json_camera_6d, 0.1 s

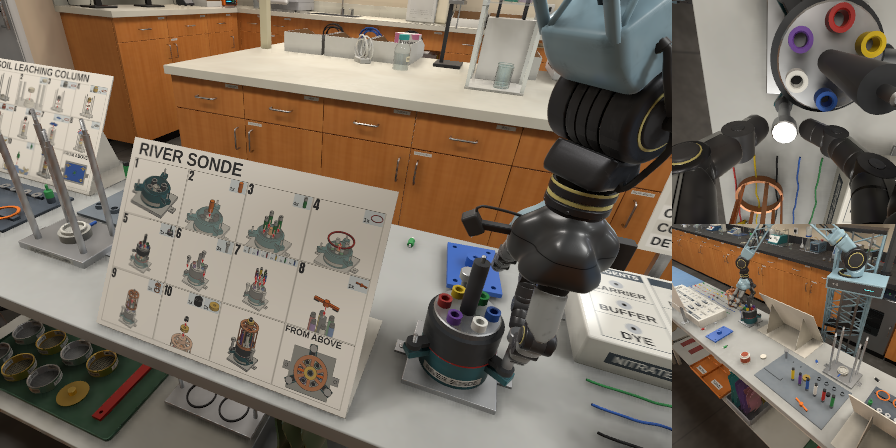R 229 134 484, -6 85 51, 35 -47 81, 28, tips 0 -27 176, 30 124 158, 0 25 178, -30 124 157. Base. Camera 480, 6 -86 -51
{"arm": {"position": [0.229, 0.134, 0.484], "rotation": [-0.936, -0.229, 0.268, 0.347, -0.465, 0.814], "gripper": 0.028, "thumb": [0.000, -0.027, 0.176], "index": [0.030, 0.124, 0.158], "middle": [0.000, 0.025, 0.178], "ring": [-0.030, 0.124, 0.157]}, "base": [0.000, 0.000, 0.000]}

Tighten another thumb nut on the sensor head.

{"arm": {"position": [0.229, 0.134, 0.484], "rotation": [-0.936, -0.228, 0.267, 0.345, -0.465, 0.815], "gripper": 0.017, "thumb": [0.000, -0.021, 0.176], "index": [0.030, 0.125, 0.157], "middle": [0.000, 0.019, 0.178], "ring": [-0.030, 0.124, 0.157]}, "base": [0.000, 0.000, 0.000]}
